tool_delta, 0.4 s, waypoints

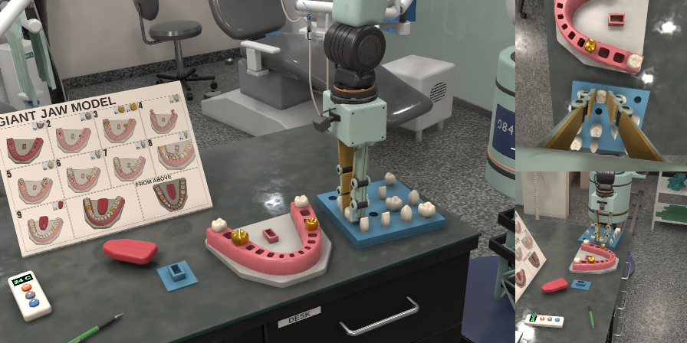R 158 636 1090, 0 100 0, -32 0 95, 29. Base. Camera 689, -3 45 89, 100 6 0

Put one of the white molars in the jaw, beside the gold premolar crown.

R503499446500500481471 B500500500
